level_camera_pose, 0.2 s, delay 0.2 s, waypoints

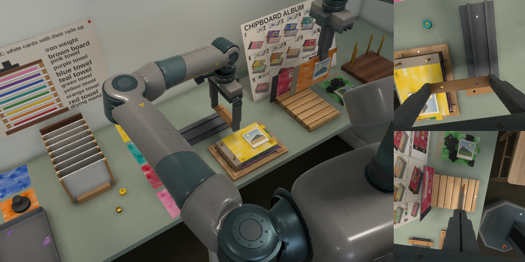R 353 706 961, 0 100 0, 51 0 -86, 1. L 36 863 868, 0 100 2, -50 -2 86, 119. Camera 966, -5 73 68, 100 7 0
R588676490500600500551500414001 L509716467500600502450498586119

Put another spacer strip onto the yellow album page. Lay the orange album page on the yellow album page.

R586668489500600500551500414000 L515719442500600500450500586113
